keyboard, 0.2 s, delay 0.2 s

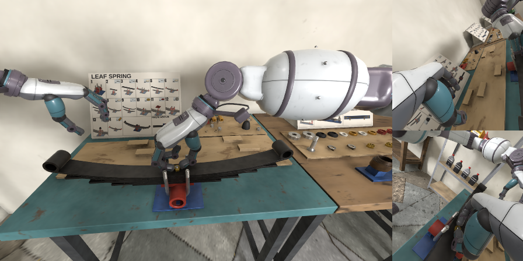R -55 302 302, -6 100 -2, -96 -7 -28, 2, tips 24 41 134, 27 73 136, 9 55 88. L -335 228 427, 19 97 18, -69 26 -68, 57, tips 21 -19 153, 30 -97 155, 6 -96 155. Base. Head -4 31. Camera 398, 0 52 86, 100 0 0

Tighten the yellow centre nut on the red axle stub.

R> f1 w1 e8 x2 thumb 1 1 -1 index 0 -1 -1 L> x1
